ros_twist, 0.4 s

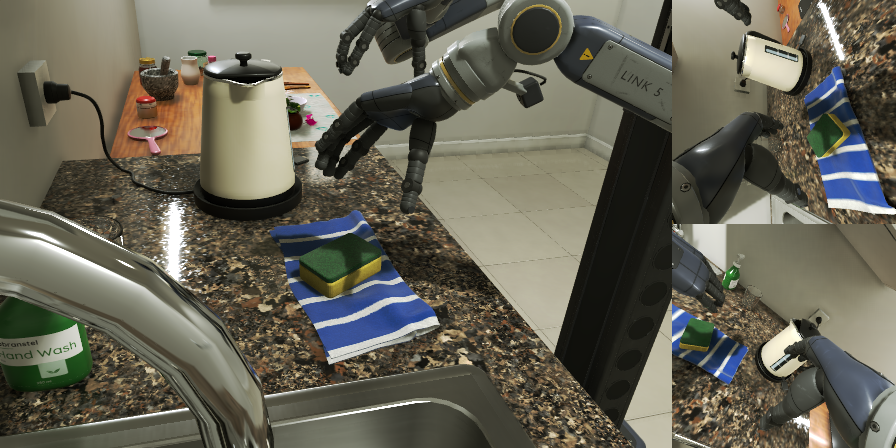R 467 12 223, 14 0 -99, 99 0 14, 96, tips 15 -12 123, 21 105 125, 4 106 125, -13 107 122, -28 104 102. L 556 251 150, 45 22 -87, -45 89 0, 96, tips 15 12 123, 21 -106 124, 4 -106 125, -12 -107 121, -28 -104 102. Camera 745 805 413, -23 -85 -48, -97 24 3

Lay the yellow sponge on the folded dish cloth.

right_twist: {linear: {x: 0.000, y: 0.000, z: 0.000}, angular: {x: 0.00, y: 0.00, z: 0.00}}
right_gripper: {position: 0.096}
right_thumb: {thumb_x: 0.000, thumb_y: 0.000, thumb_z: 0.000}
right_index: {index_x: 0.000, index_y: 0.000, index_z: 0.000}
right_middle: {middle_x: 0.000, middle_y: 0.000, middle_z: 0.000}
right_ring: {ring_x: 0.000, ring_y: 0.000, ring_z: 0.000}
right_little: {little_x: 0.000, little_y: 0.000, little_z: 0.000}
left_twist: {linear: {x: -0.044, y: 0.087, z: 0.078}, angular: {x: 0.00, y: 0.00, z: 0.00}}
left_gripper: {position: 0.096}
left_thumb: {thumb_x: 0.000, thumb_y: 0.000, thumb_z: 0.000}
left_index: {index_x: 0.000, index_y: 0.000, index_z: 0.000}
left_middle: {middle_x: 0.000, middle_y: 0.000, middle_z: 0.000}
left_ring: {ring_x: 0.000, ring_y: 0.000, ring_z: 0.000}
left_little: {little_x: 0.000, little_y: 0.000, little_z: 0.000}
